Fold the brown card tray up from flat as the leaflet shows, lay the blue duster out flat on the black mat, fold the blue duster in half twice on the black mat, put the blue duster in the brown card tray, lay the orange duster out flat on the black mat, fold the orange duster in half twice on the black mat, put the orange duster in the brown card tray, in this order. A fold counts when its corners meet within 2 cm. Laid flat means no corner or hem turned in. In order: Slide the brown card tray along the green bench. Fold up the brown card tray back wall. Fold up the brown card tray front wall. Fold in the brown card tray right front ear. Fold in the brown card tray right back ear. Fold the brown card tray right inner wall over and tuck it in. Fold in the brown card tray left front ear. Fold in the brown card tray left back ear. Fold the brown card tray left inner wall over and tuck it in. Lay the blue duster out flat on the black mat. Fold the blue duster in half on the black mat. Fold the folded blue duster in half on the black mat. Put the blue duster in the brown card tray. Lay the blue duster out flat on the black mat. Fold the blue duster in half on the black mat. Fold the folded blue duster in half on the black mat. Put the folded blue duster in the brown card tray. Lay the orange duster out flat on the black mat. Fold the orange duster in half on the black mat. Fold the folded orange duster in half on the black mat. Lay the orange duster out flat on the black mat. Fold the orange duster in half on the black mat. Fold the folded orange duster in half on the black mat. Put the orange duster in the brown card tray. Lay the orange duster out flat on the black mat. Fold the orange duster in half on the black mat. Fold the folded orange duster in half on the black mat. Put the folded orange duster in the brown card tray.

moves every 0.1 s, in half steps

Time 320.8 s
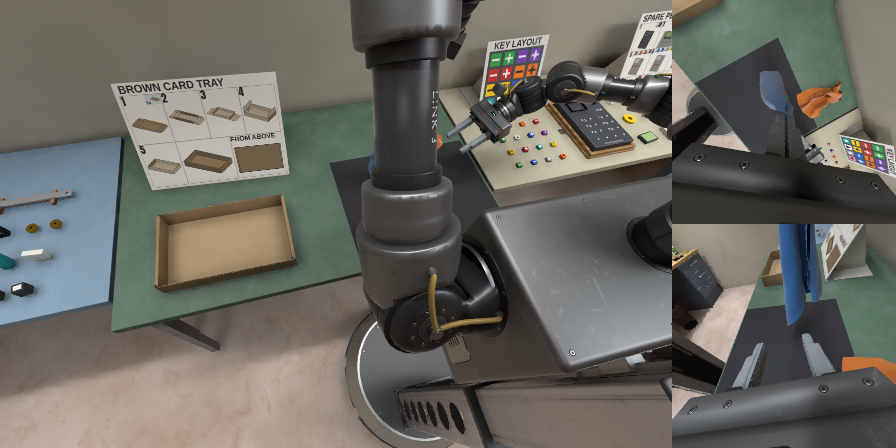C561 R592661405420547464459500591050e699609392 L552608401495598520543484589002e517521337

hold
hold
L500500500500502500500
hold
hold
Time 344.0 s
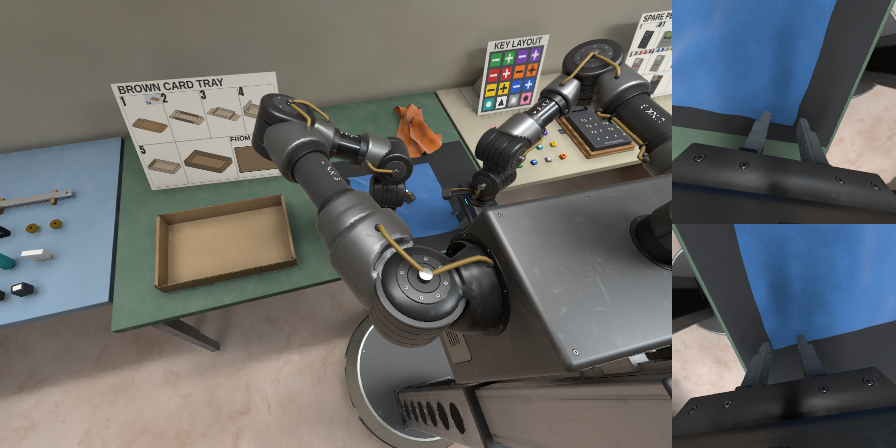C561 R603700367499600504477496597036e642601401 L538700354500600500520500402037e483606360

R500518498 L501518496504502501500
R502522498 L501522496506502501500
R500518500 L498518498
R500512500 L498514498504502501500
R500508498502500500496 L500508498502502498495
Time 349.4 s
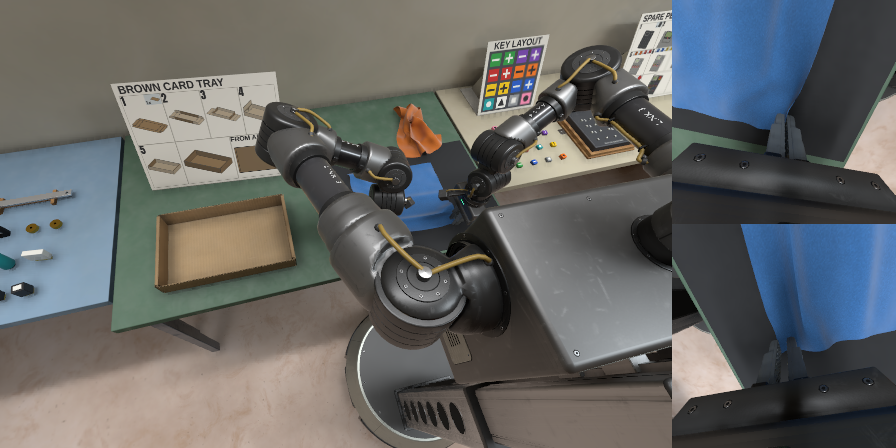C561 R602704369499600503477497597010e643604401 L537704357498599511517511402002e484611360

R500504510506500501500
R498504508506500501495
R498504508
R499504506
R501504506
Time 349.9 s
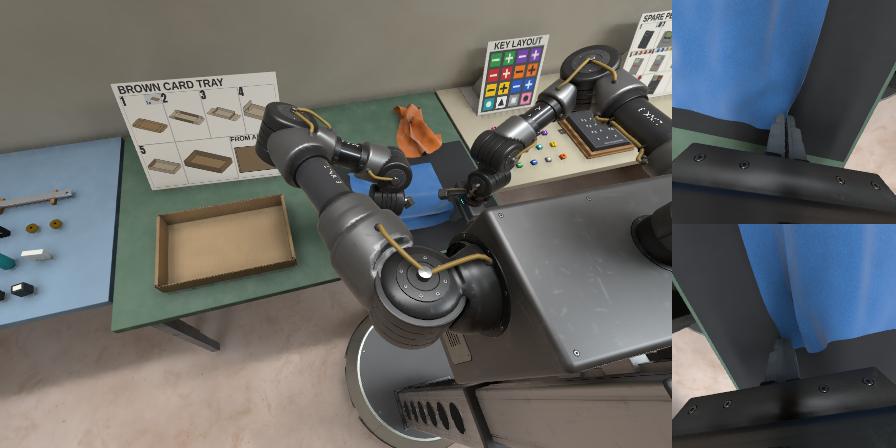C561 R602704371498600506477494597000e643604401 L537704357498599511517511402002e484611360

hold
hold
hold
R500504498508502500514
R501504496512502501511
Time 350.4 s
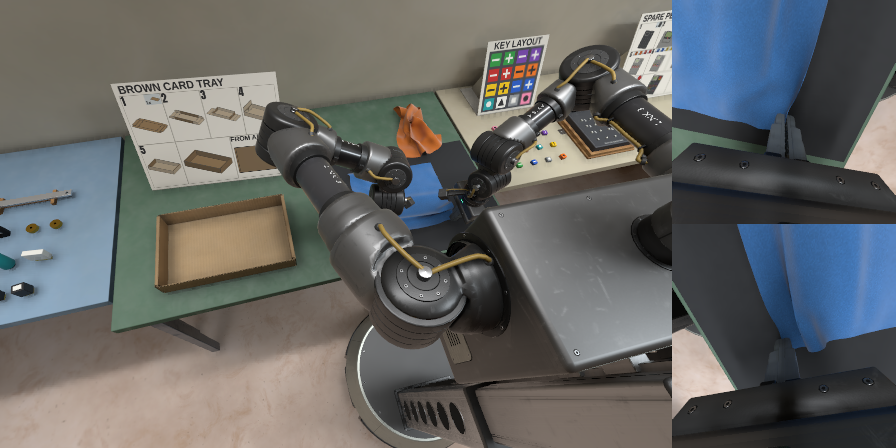C561 R602704371498600509477491597000e642604401 L537704357498599511517511402002e484611360

R501504494508500502500
R504504493500500500516
R504504493496500499500
R504504493494500499510
R504504493492500498500
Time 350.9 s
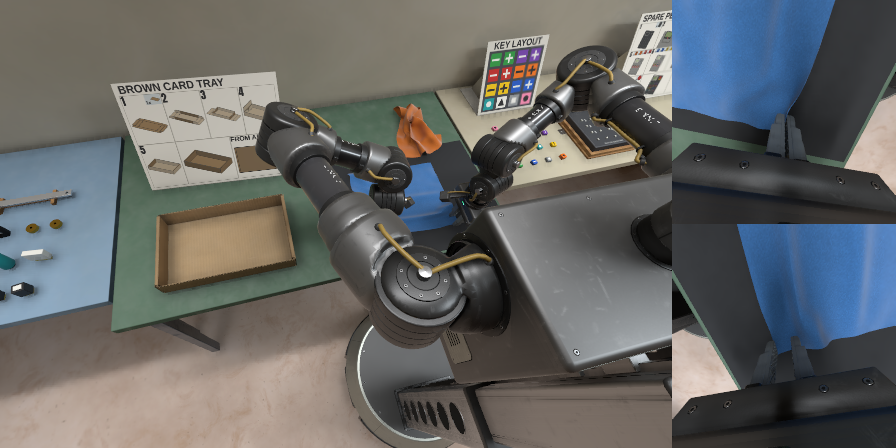C561 R602704370498600509477490597020e641604400 L537704357498599511517511402002e484611360

R504506493494500499506
R502506492496500499500
R502506492496500499506
R502506492
R502506492496500499505
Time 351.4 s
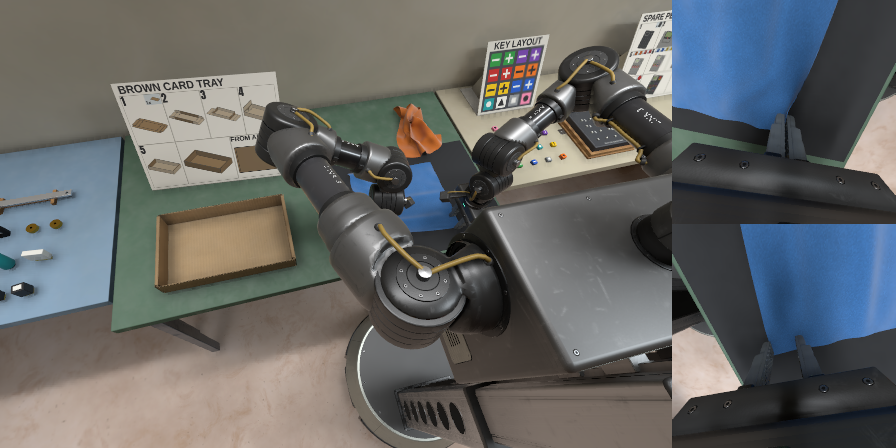C561 R602704368498600505477494597036e642604401 L537704357498599511517511402002e484611360

R502506490
R502504492
R503500495
R503496497500500498503
R503496497498500498500
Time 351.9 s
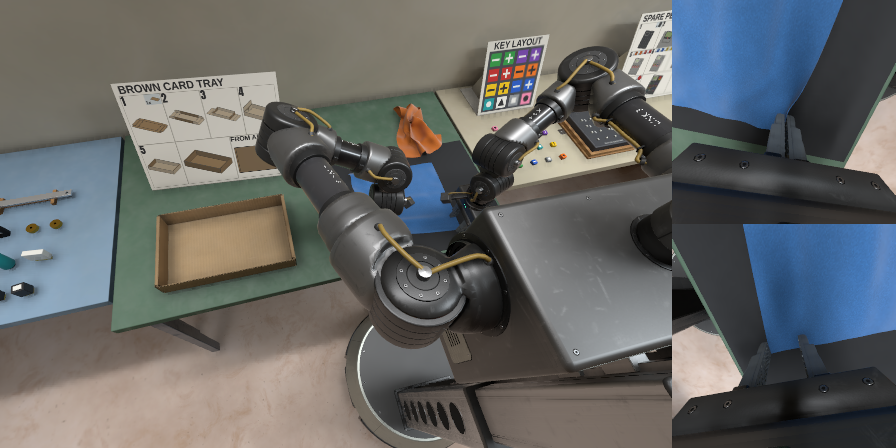C561 R603704367499600504477496597039e642605400 L537704357498599511517511402002e484611360

R501496494496500499500
R501502496
R500506498
R500508500
R500506500
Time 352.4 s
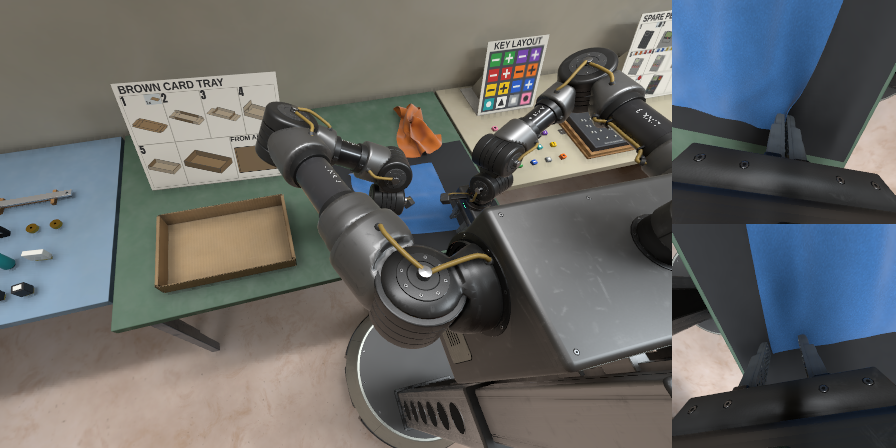C561 R603705366499600503477497597039e642605400 L537704357498599511517511402002e484611360

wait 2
R500504502500500500495
R499504506500500500489
R498504508
R498504508498500500493
R498504508
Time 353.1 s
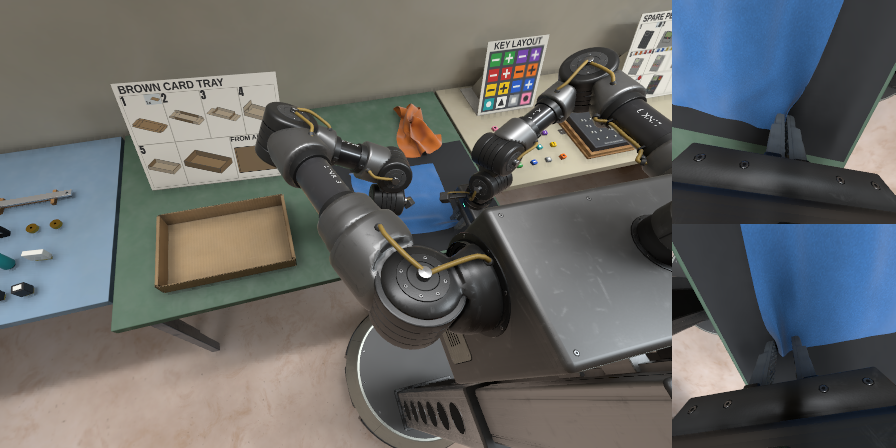C561 R603705367499600502477498597022e643605401 L537704357498599511517511402002e484611360

R498504508498500500495
R498504508
R498504508498500500495e498494500
R498504508
R500504508498500500496
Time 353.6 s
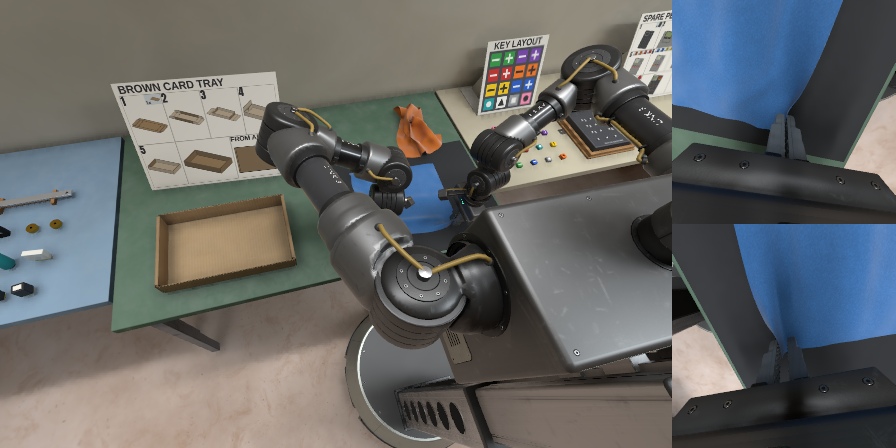C561 R602705369500600501477499597011e643604401 L537704357498599511517511402002e484611360

R500504508
R501504506500500500495
R499504506498500500500
R499504506
R499504506
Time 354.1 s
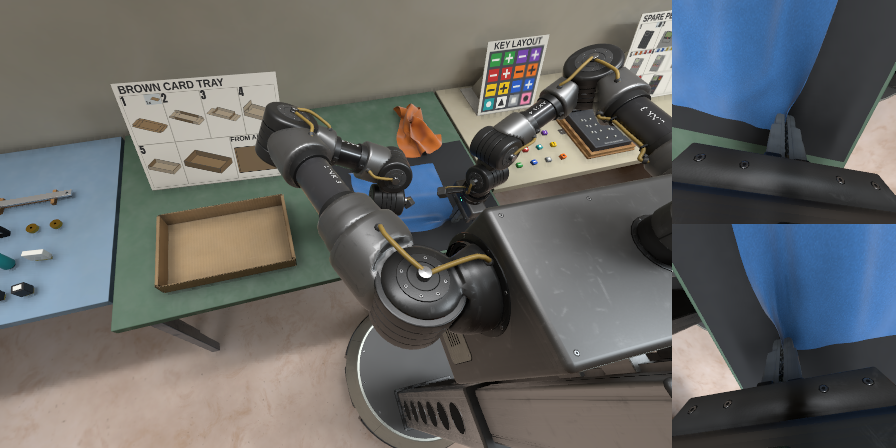C561 R602704371500600500477500597002e644603401 L537704357498599511517511402002e484611360

hold
hold
hold
R500500500 L500496502
R500496500 L500492502
R500488502 L500486502
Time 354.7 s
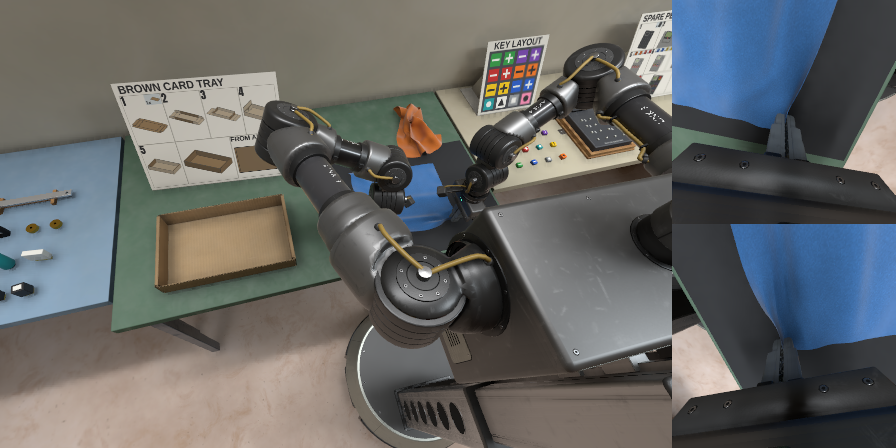C561 R602704371500600500477500597002e644603401 L537704358498599511517511402002e484610360

R501478504 L500480502
R501468506 L499470504e504458509
R498464508 L499464506e509440514
R497474505 L499472506
L500490502500500500500
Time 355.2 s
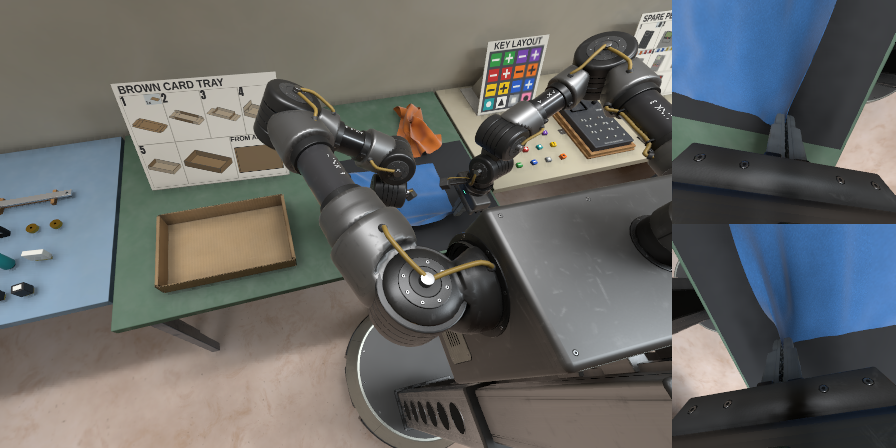C561 R602697372500600500477500597002e645597401 L537697359498599511517512402002e485601362

hold
R500500500
L500500500
hold
hold
R496482520496500499500 L497482514494498499500
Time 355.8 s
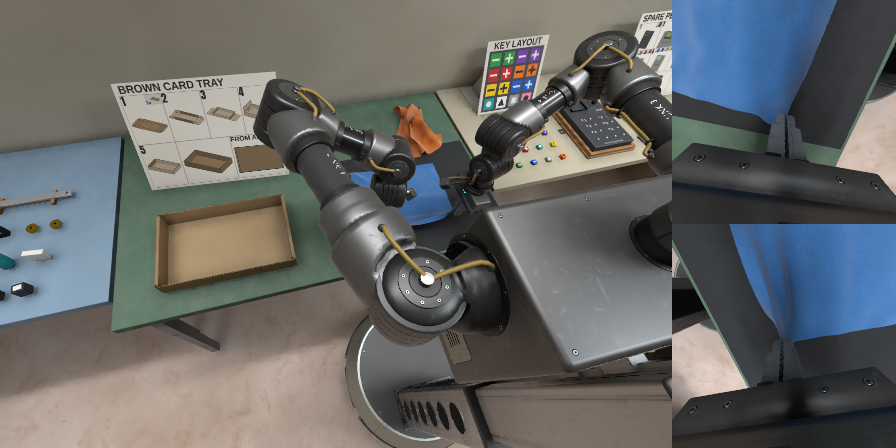C561 R602697372500600500477500597002e645597401 L537697359498599512517512402002e485601362

R492466537492500498500 L493466529488498497500
R487456550490500498500 L490458543484498497500
R487462550490498498500 L488462546484498497500
R485470556491498496500 L486470554484498497500
R484478562491500496500 L483478560484496497500e495472497
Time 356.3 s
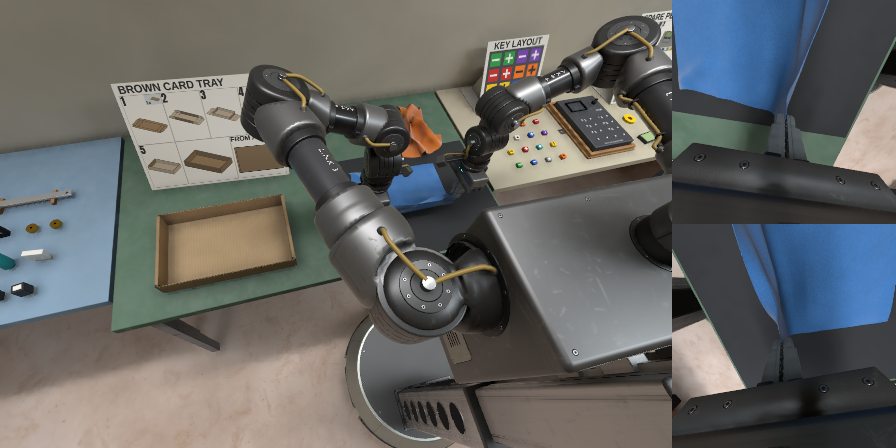C561 R599689382502600493476507597002e649590402 L535689367500600501519501402002e481592360

R483488566490500498500 L484488564484496497500
R482496570490500498500 L485498566486498497500
R482510570490500498500 L485510566486498497500
R482518572490500498500 L485516566486498497500
R483526566492500498500 L484526562484498497500
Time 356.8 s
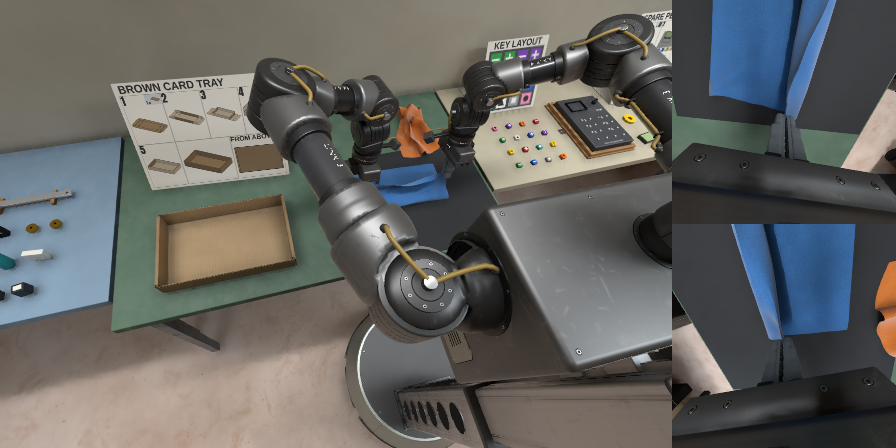C561 R594689401504599484477517596002e644590401 L530689385503599487521486403002e485591362

R483532560492498498500 L485532556484498497500
R487536550492498498500 L489536549486496497500
R490538545490500498500 L491538541486496497500
R492536535490500498500 L493536533486498497500
R492528525492500498500 L495530523486498497500
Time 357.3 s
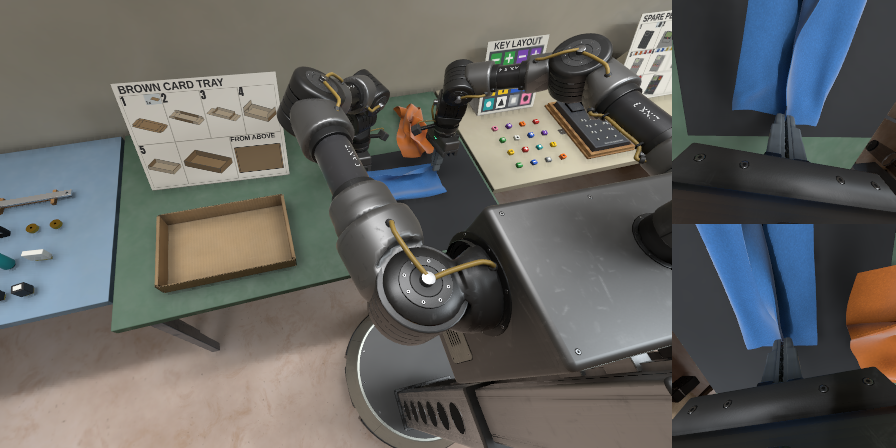C561 R591697413506597475476526594002e631598398 L528697397507596474523473407002e497599368

R497516514 L497516512
R499506504
L500498500500500500500
hold
L500500500
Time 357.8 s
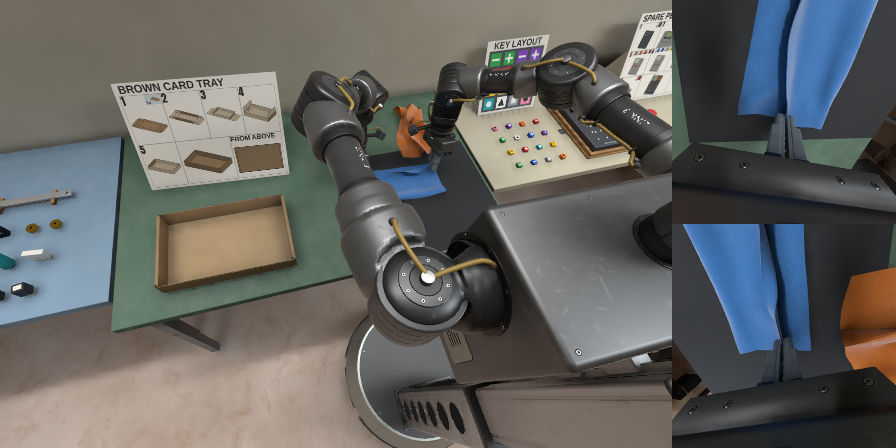C561 R591700415507596474476527593002e627601397 L527699398508595470523469408002e502602369

hold
hold
R503500503498502498500 L502502509500502500500
R507502504498506498500 L502504519500506498500
R509506504500508498500 L504506528500508498500
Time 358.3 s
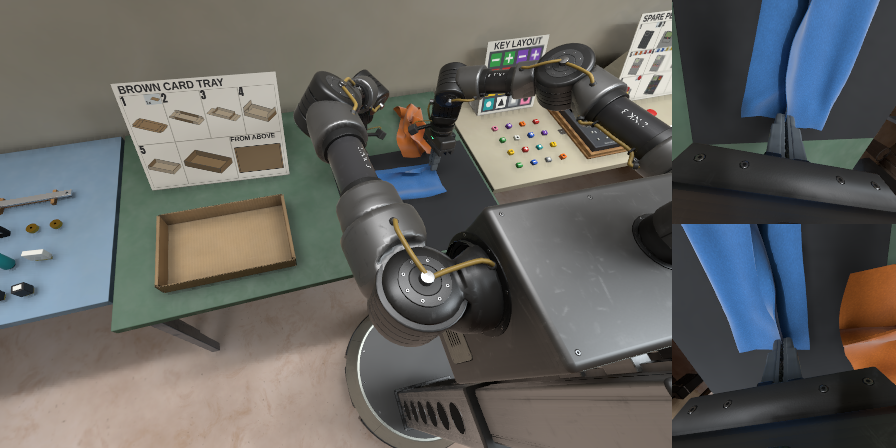C561 R591700415507596473478528593002e626601397 L527700400508595470522469407002e505602370

R511508507500510498500 L504506530500510498500
R509506506500508498500 L506506526500508498500
R505504503500506498500 L504506519500506498500
R502502500 L502504511
hold
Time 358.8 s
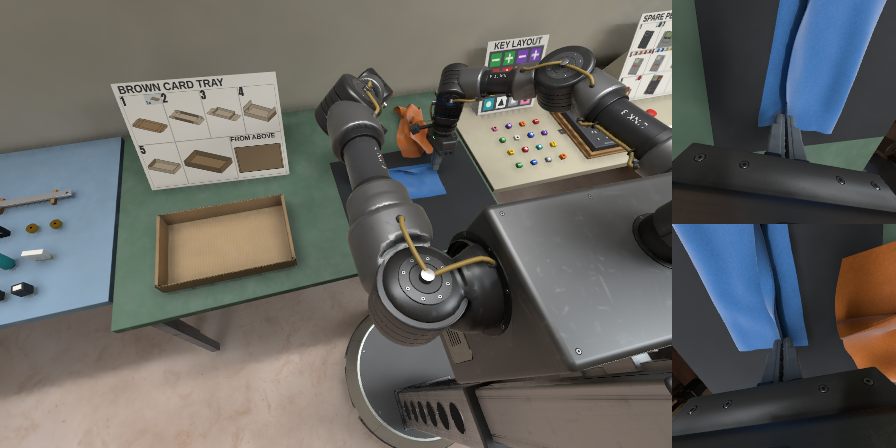C561 R593701416507596473484528595002e628603397 L528701406508595470516469406002e514605372

hold
hold
L500498500
R500500502498498500515 L500500502500500500515
R499502506498496500508 L499500506502500500508
R495502511498496502518 L499502512504500501516
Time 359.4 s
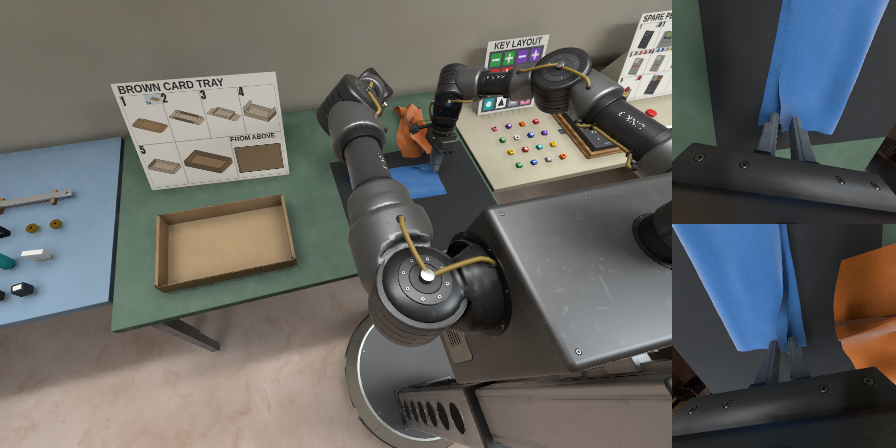C561 R593701417507596472483528594014e626603396 L528701406508595470516469406017e514605372

R497502516500498502500 L498500516506500501500
R496500518506498501505 L498500516508500502508
R498502518512500503500 L496500518512500503500
R496502520514500503500 L496502520514500503500
R496502520514500503500 L498504520515500505500
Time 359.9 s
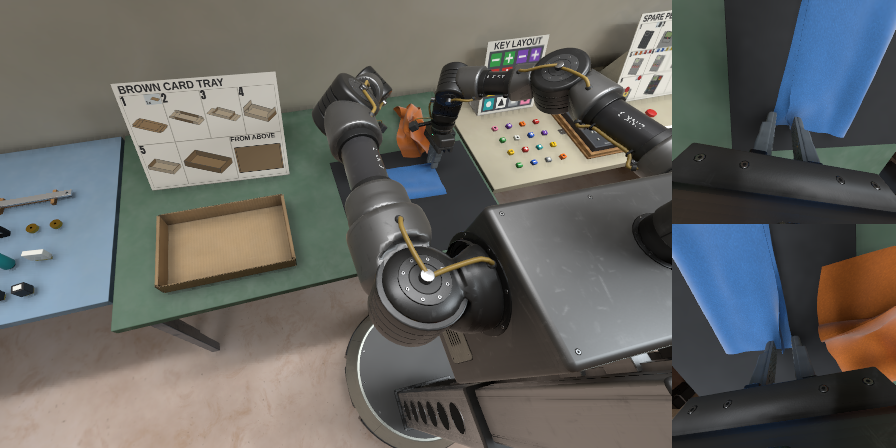C561 R592702422506598479481522596022e626603396 L528702411506598479516478404022e512604372

R493502521514500503500 L499504522514500503500
R495502521514500503500 L495504523512500503500
R495502521512500503500 L495502523510500502500
R494500519509500504500 L498500520512500503500
R493490515509500504500 L498490516512500503500
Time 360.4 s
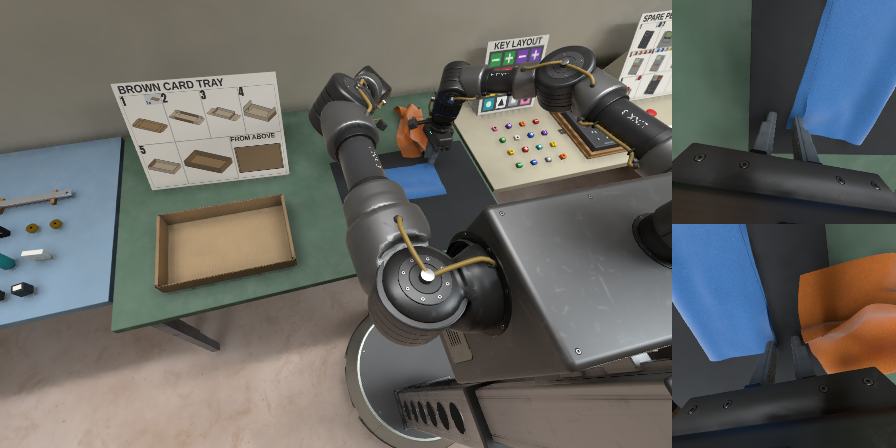C561 R591702427503599488481512597022e628603397 L527702416503599489517488402022e510604371

R493478511510500502500 L498476510510500502500
R491462502512500503500e521460509 L499462504510500502500
R487452493512500503500 L501454496510500502500
R488458489 L502458492508500502500
R494478490504500501500 L500478492
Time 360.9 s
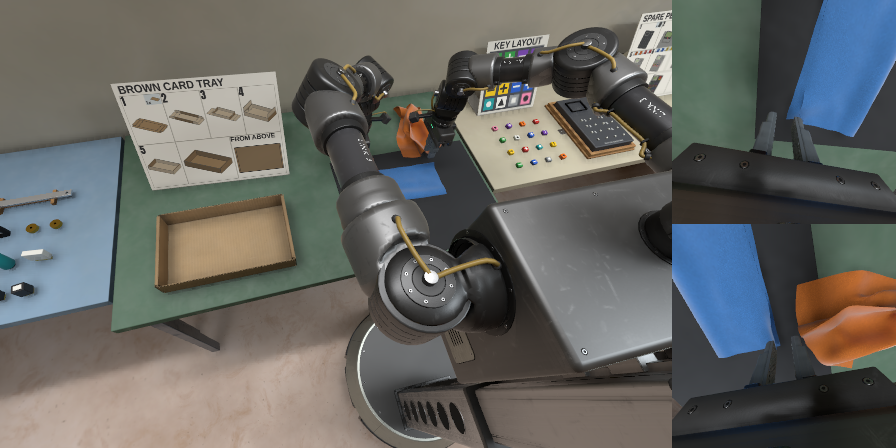C561 R588694426501600497480504598022e632595399 L527693416501600496517496401022e503596370

R498494498
hold
hold
hold
hold
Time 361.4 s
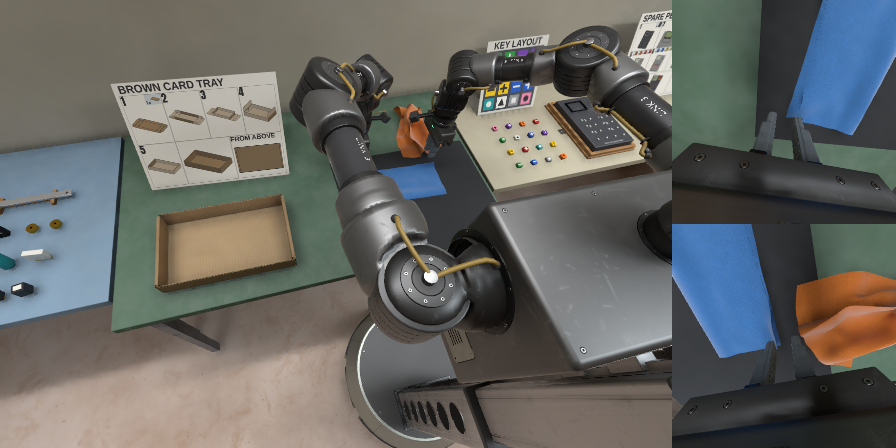C561 R588693426501600497480503598022e633594399 L527693416501600496517496402022e502595369

L500500498
hold
hold
hold
L500502490502494500500
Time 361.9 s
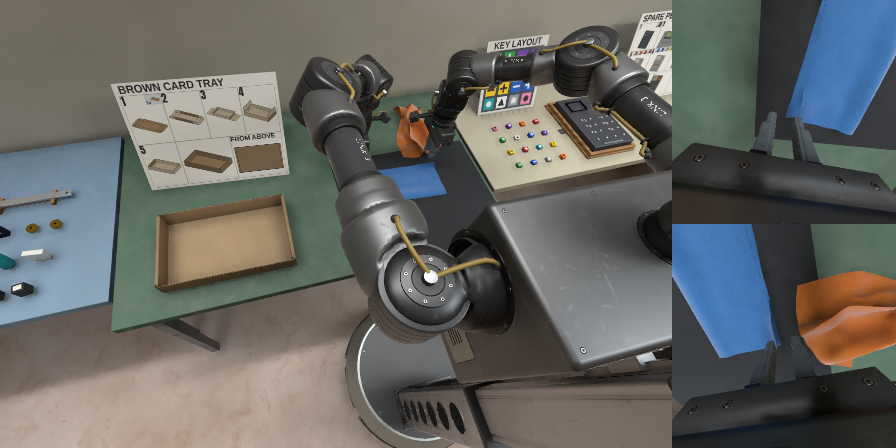C561 R588693426501600497480503598022e633594399 L527693416501600496517496402022e502595369

L500506482502488502504
L499510469503480503500
L498512463504476501500
L500518461504474501500
L499526467502478500500
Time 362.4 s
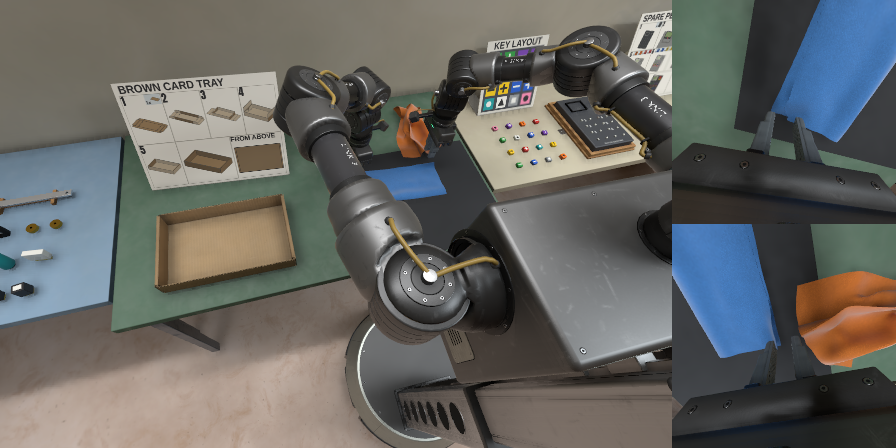C561 R588693426501600497480503598022e633594399 L527697408500600499534499406026e494597367

L500528482502488500500
L500526492
L500522498500500500503
L498522498
L500516500
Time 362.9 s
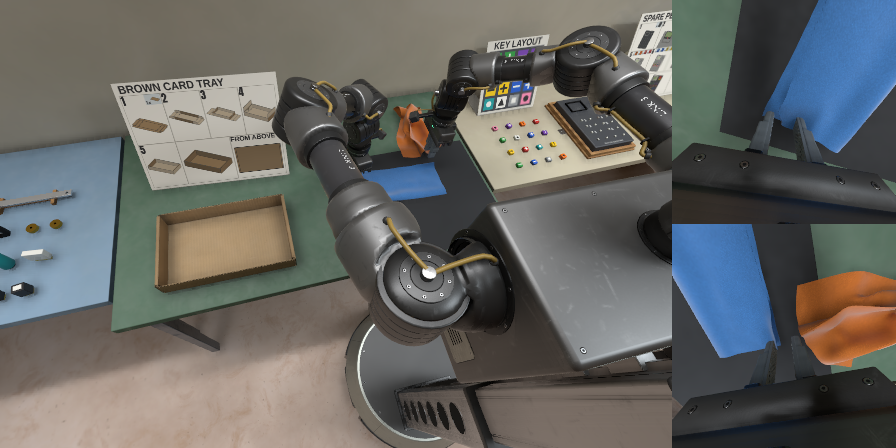C561 R588693426501600497480503598022e633594399 L526703406500600500538500407029e493602366

L500510500500500500495
hold
hold
L502500500500500500494
hold
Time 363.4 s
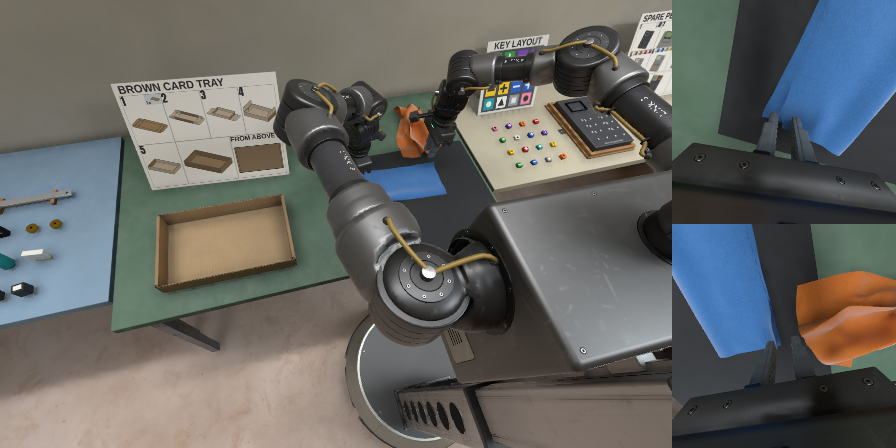C561 R588693426501600497480503598022e633594399 L527704406500600500538499407017e494603366

hold
hold
L500500500500500500494
hold
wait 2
L500500500500500500497
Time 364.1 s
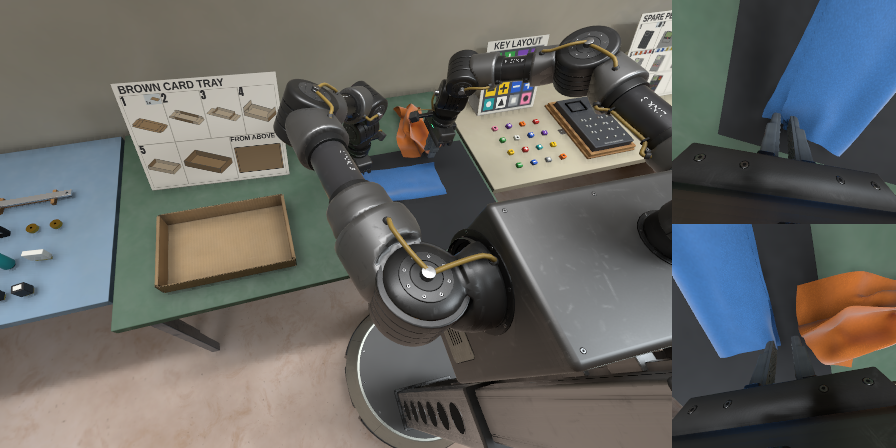C561 R588693426501600497480503598022e633594399 L527704407500600499538499407011e494603366

L500500500500500500504
hold
L500500500
L500500500500500500495
hold
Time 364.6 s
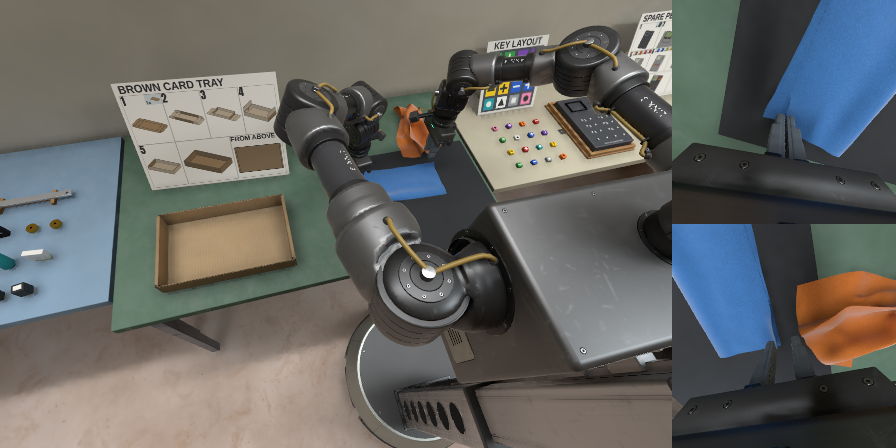C561 R588693426501600497480503598022e633594399 L526704407500600499538499407001e494603366

hold
hold
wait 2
L499498504494504499500
L500496510488508497500
L501496515487512495500
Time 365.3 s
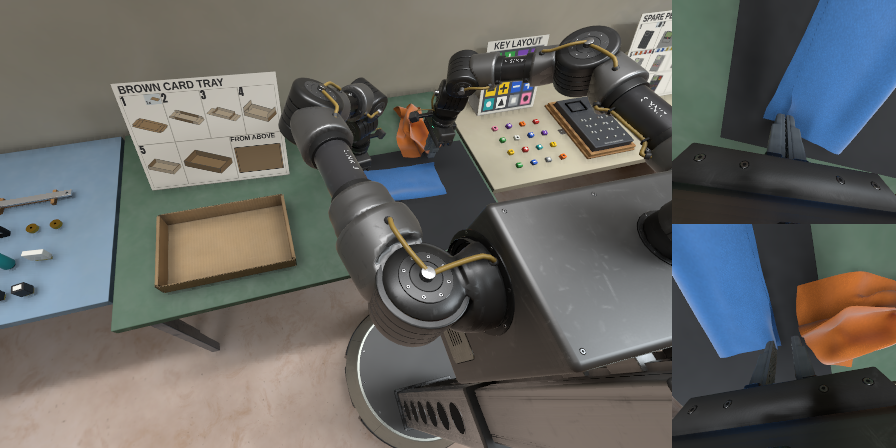C561 R588693426501600497480503598022e633594399 L526704407501600496535496407001e496603367

L500498518487514495500
L498500516489514495500
L500500516491514496500
hold
L501498504498504500500
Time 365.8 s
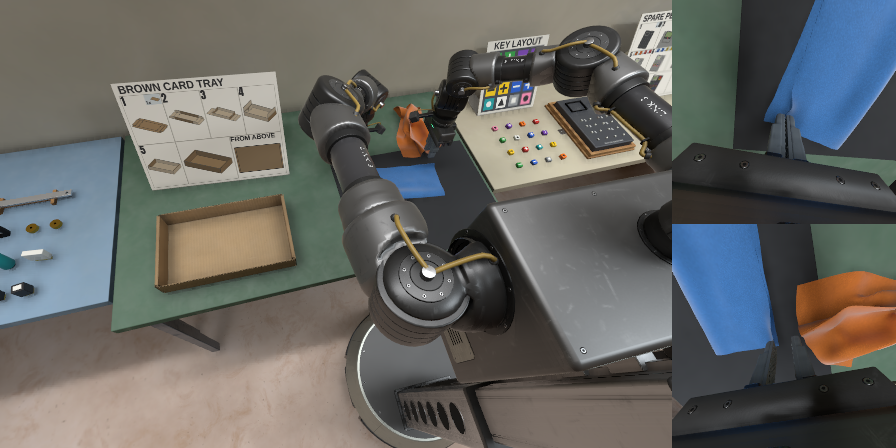C561 R588693426501600497480503598022e633594399 L527703411504599487524486404001e505604370

hold
hold
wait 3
L500500502
hold
hold
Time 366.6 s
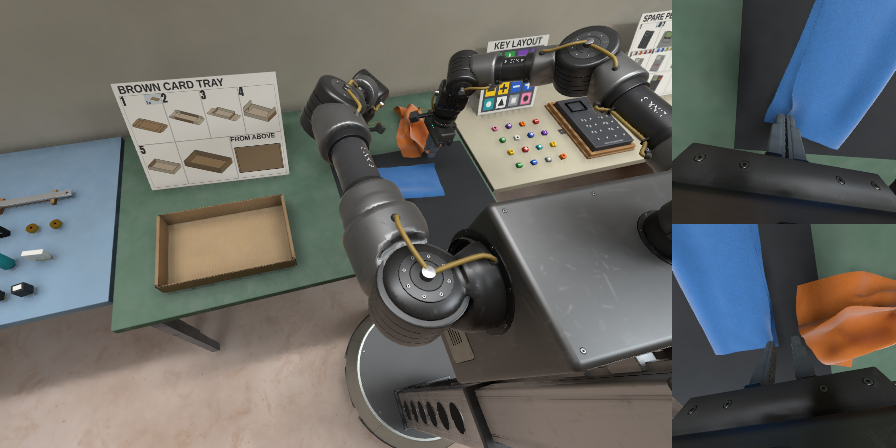C561 R588693426501600497480503598022e633594399 L526703412504599487524486404001e506604370

hold
L500488498498504500500
L500476498497508497500
L500466498493510496500
L498468498491510496500
L499478506491510496500
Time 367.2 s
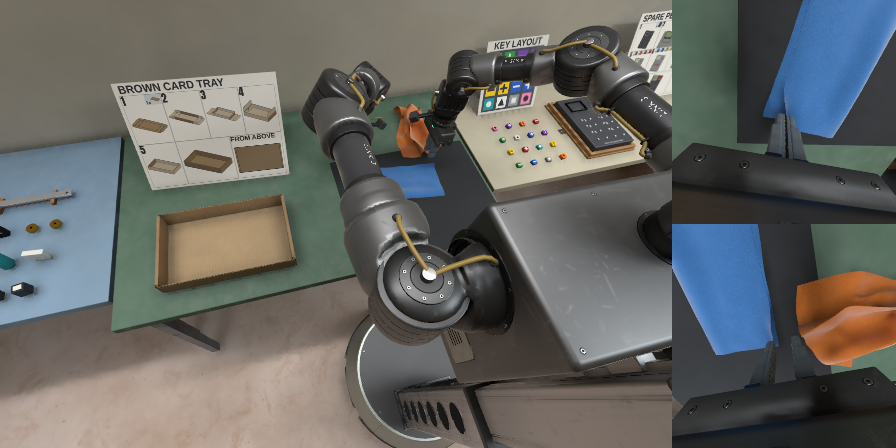C561 R588693426501600497480503598022e633594399 L526699411505598483519483403001e508601371

L499492514491510496500
L498508516489510495500
L500510516491510496500
L503506513
hold
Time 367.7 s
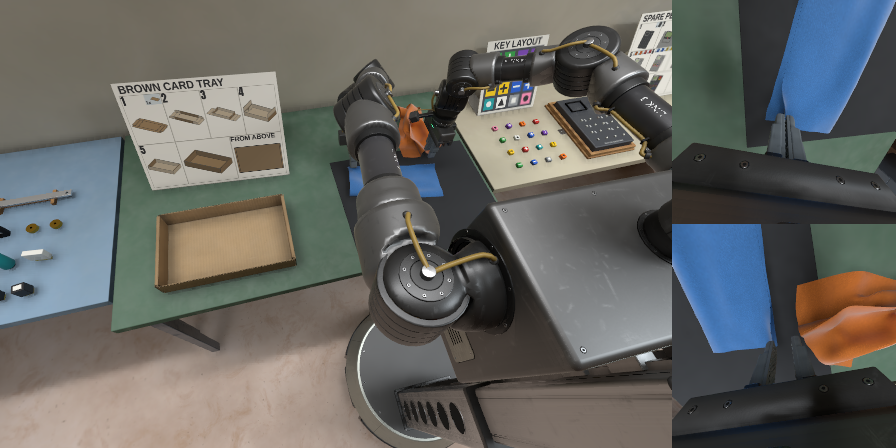C561 R588693426501600497480503598022e633594399 L526698415507596475510474404001e524606373

hold
hold
hold
L499510504504500501500
L497520503508500502500
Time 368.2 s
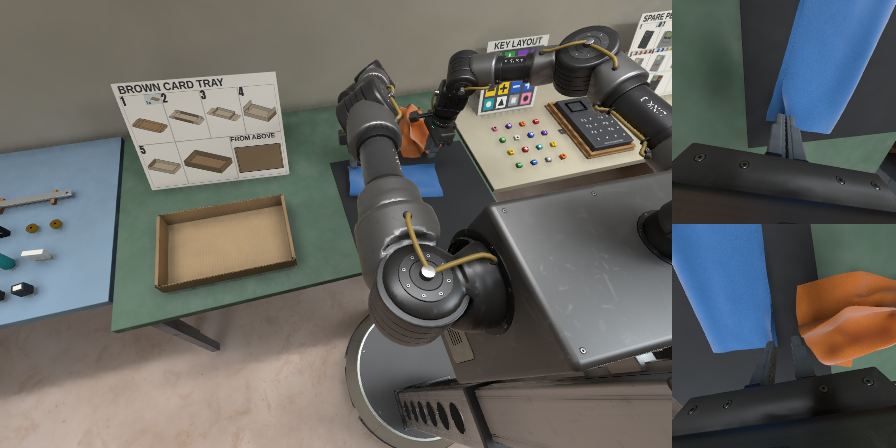C561 R588693426501600497480503598022e633594399 L526699415506597475510475404001e524607373

L494524501510500502500
L493518503514500503514
L496512507516500503509
L497506512516500503515
L497504514517500506500
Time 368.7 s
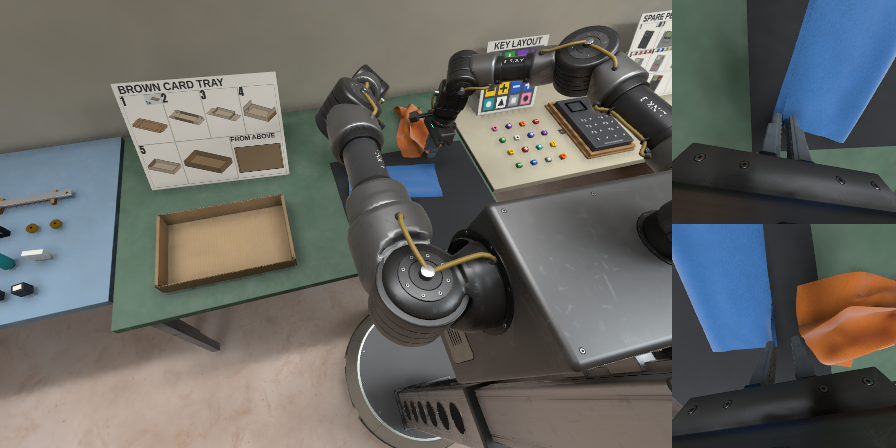C561 R588693426501600497480503598022e633594399 L525703416504599485511485402009e513606371

L497502516519500506500
L495500515518500504500
L495500513516500502500
L496504509512500503500
L499506506508500502500
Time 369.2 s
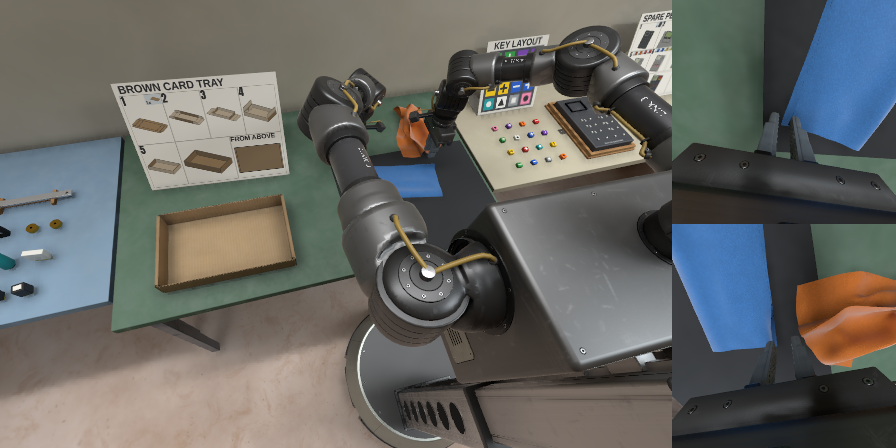C561 R588693426501600497480503598022e633594399 L524703420500600500511500401016e505604369

L500508502
L500506500502500500500
hold
L500504500502500500504
L500496500500500500500
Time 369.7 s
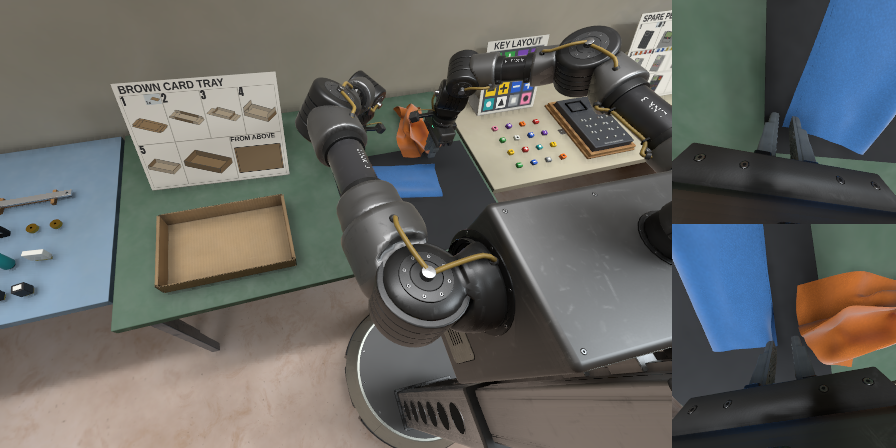C561 R588693426501600497480503598022e633594399 L524704420500600502511502401016e504605369

L502486498498500500509
L509466496496500499500
L516454491496500499500
L512462490
L505484495498500500500
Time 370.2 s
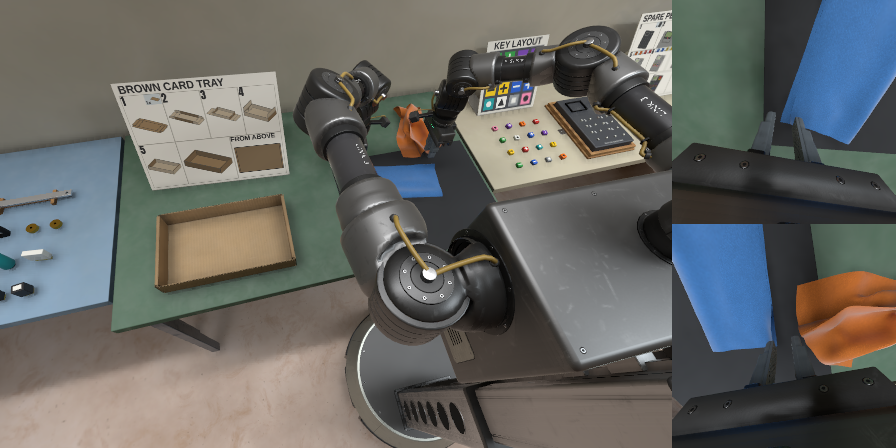C561 R588693426501600497480503598022e633594399 L526698419500600500511500401025e503600369

hold
hold
L500500500
R505496497 L505498497500496500505
R512494490 L509496496500488500500
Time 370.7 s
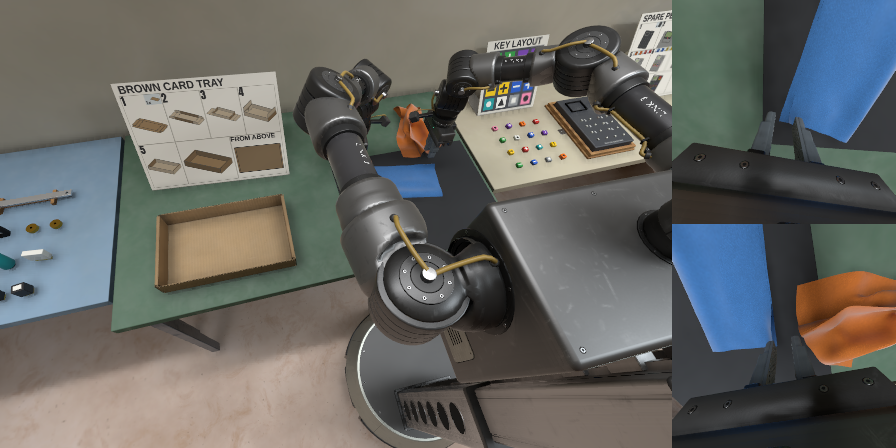C561 R588693426501600497480503598022e633594399 L526697419500600500512500401025e503600370

R522488484 L516496491500478500514
R532486476 L525496489500470500500
R537482471 L530496486500464500509
R539482470 L532496485500460500500
R538482469500500502504 L530496484500460500510
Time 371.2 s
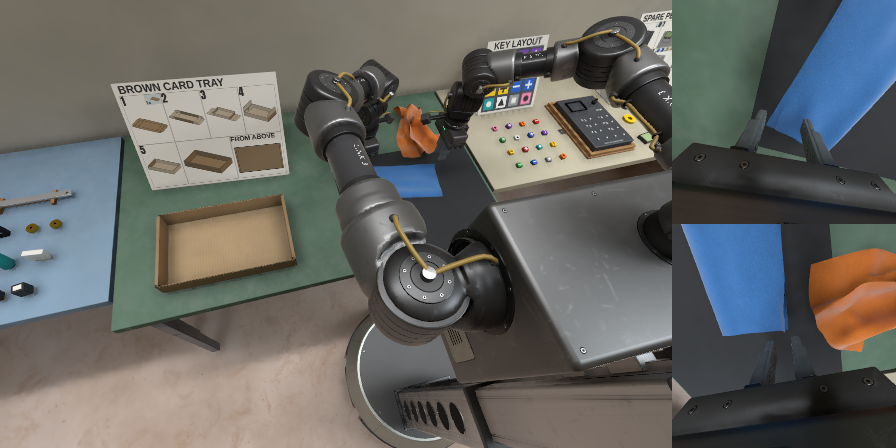C561 R596690420501600497480503598022e644590401 L532696416500600500537500407048e503601369

R536486467 L530496486500460500500
R535490463498500502500 L530496486500460500509
R533490460497498503500 L532496487500460500500e508498502
R530492459499498504500 L532498485500460500509
R528494457501498506500 L532496485500462500500e513492505
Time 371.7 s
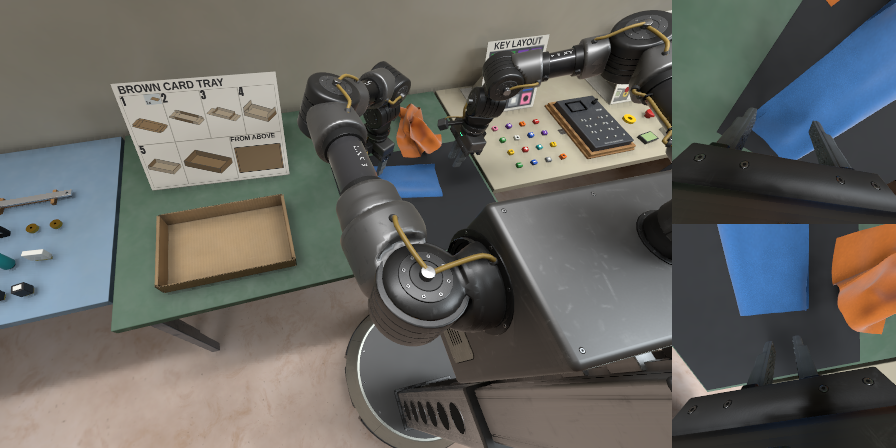C561 R603687412499600496480503598026e657588402 L539695413500600500564500423074e504602370

R526498455499498506503 L530498484498462500508
R526500455499498506500 L530498486500460500500e513496505
R525502454499498506500e540500497 L530502484500460500507
R523500454499498506500 L532500487500460500500e515498505
R523500452499498506504 L530500486498460500506
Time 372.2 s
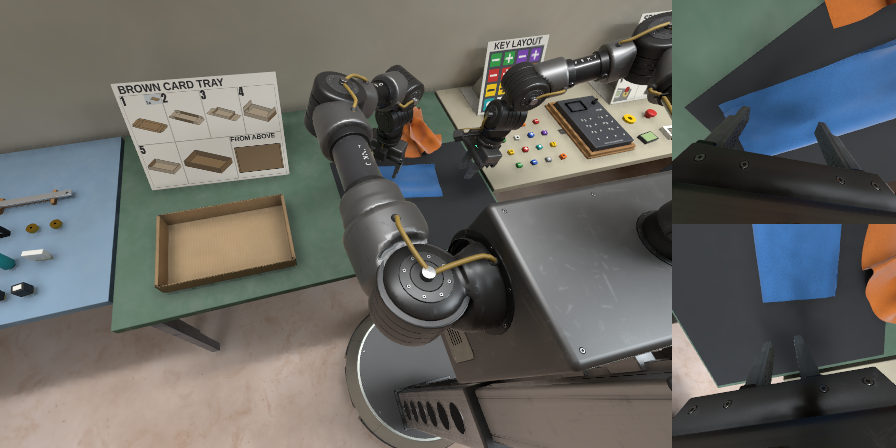C561 R610687400493600497478502597029e668587402 L547695409500600500588500452091e507602371

R523504452499498506500 L530504486500460500500e518500504
R523504452498498508503 L530508486500462500500
R521504453500498508500 L529512488500462500500
R523504452500498508500 L529516488500460500500
R521504453498498508500 L529518490500460500500
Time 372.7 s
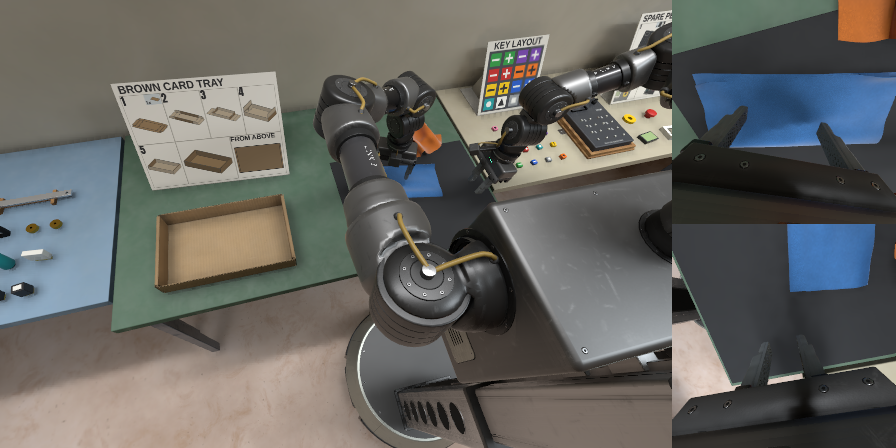C561 R616688388487599496476500597036e678590400 L555697406500600500599500484097e512605371

R520504457499498506503 L525518491500464500505
R516502467499500504500 L520516492500472500500
R509500479499500504500 L513516495500482500500
R504500491 L507522497500492500497e508510500
L502524500
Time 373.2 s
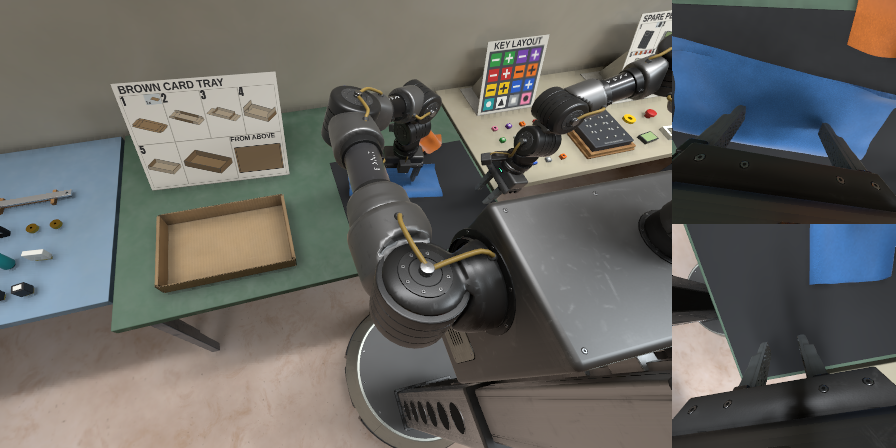C561 R619688381483598496476500597039e683592399 L559702405500600500600500505102e515610371

L500520500
L500512500
L498506500
hold
hold
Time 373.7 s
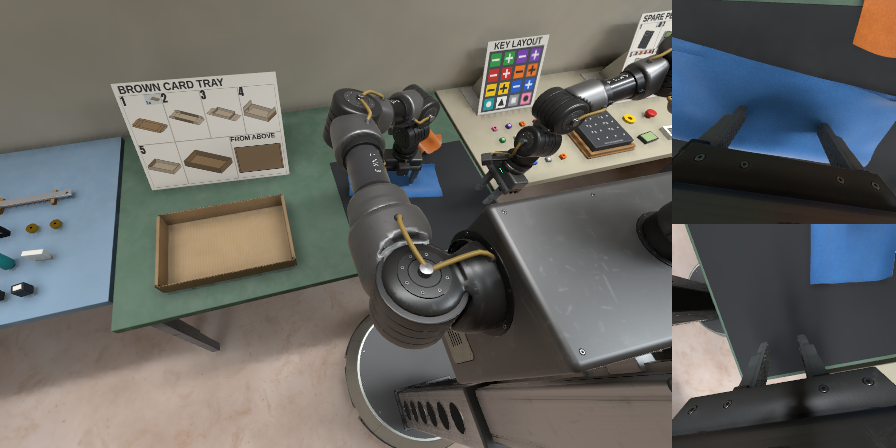C561 R619688381483598496476500597039e684592399 L559704405500600500600500505099e516611371

hold
hold
R498500500
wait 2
R500500500
hold
L498504498
L499502496
L502502492500506500500
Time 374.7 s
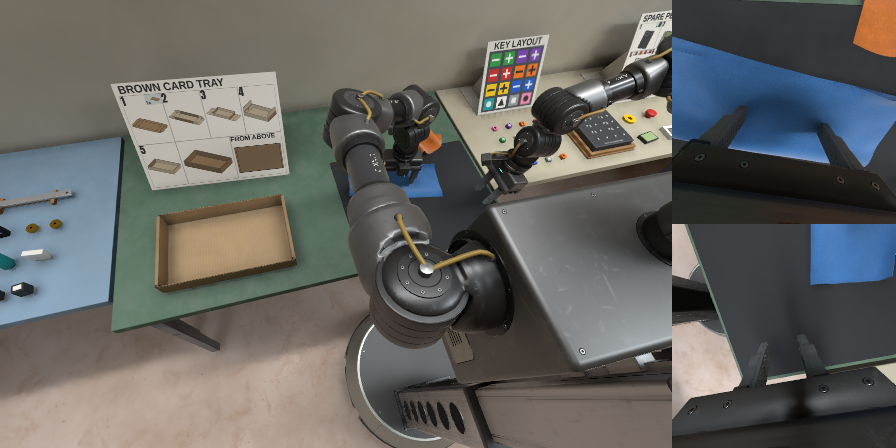C561 R619688381483598495476500597039e683592399 L559704404500600500600500505099e516611371

L503502486500514500500
L503502484500520500500
L504502482500524500500
L505502479500526500500
L507502477500530500500
